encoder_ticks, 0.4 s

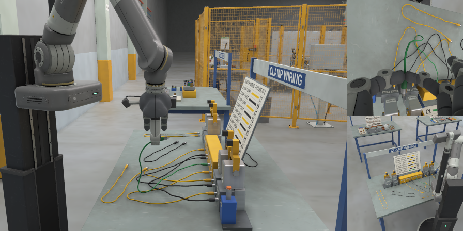R joints 17 30 5 117 -1 50 -150, 492 -38 1095, -11 22 -97, -41 88 25, 0, tips 0 -13 158, 30 95 176, 0 9 160, -30 95 176. Torso joints 970. Base. Camera 933 -948 1409, -37 90 -22, 92 38 0
2238,2389,2110,3382,2040,2614,342,0,0,-13,158,30,95,176,0,9,160,-30,95,176,970,0,0,2048

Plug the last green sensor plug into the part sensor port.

2260,2604,2112,3198,2033,2583,328,0,0,-8,156,30,95,176,0,2,156,-30,95,176,970,0,0,2048
